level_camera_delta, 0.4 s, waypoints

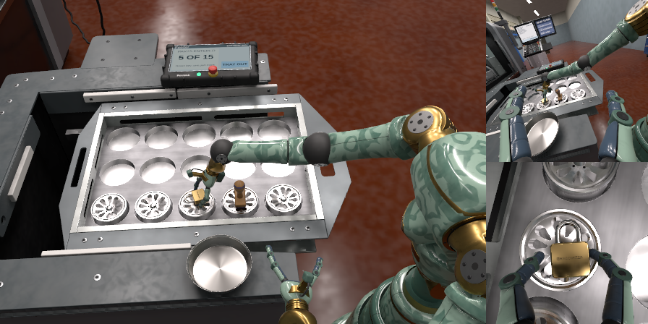R -155 1029 826, -45 88 -15, -31 1 95, 48, tips 0 -31 97, 0 28 97. L 73 741 452, 4 7 100, 94 33 -6, 83, tips 0 50 96, 0 -49 97. Camera 1057, -2 73 68, 100 3 0

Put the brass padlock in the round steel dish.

R499503499500500500494t500503500i500496500 L500500500
